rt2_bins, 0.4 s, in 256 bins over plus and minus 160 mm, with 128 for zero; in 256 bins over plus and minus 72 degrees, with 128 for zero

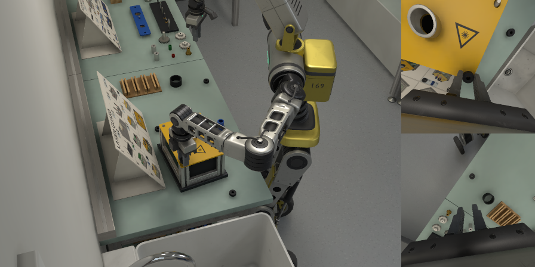R 400 -300 213, 0 0 -100, 30 95 0, 20. L 393 345 150, 0 0 -100, -57 82 0, 24. Base. Camera 239 1504 1475, 6 -70 -72, -100 -8 0

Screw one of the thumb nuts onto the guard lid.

0 128 128 128 128 128 128 208 128 128 128 128 128 47 252 128 128 128
